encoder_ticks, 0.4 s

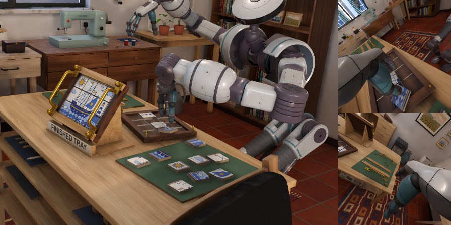R joints 12 91 58 123 95 -85 24, 560 -430 294, 0 0 -100, 98 20 0, 119, tips 21 -14 152, 30 130 154, 6 130 155. L joints 119 58 -77 106 117 -79 -49, 651 205 72, -9 6 -99, 12 99 5, 67, tips 21 -14 153, 30 -101 155, 5 -101 154. Torso joints 282. Base. Camera 1341 1846 693, -37 -87 -32, -93 36 8
2190,3085,2713,3446,3133,1086,2319,119,21,-14,152,30,130,154,6,130,155,3400,2709,1169,3249,3382,1153,1491,67,21,-14,153,30,-101,155,5,-101,154,282,0,0,2048

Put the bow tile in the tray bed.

2189,3084,2712,3446,3132,1086,2319,119,21,-13,152,30,130,154,6,130,155,3406,2663,1164,3189,3416,1029,1321,67,21,-14,153,30,-102,155,5,-102,154,283,0,0,2048
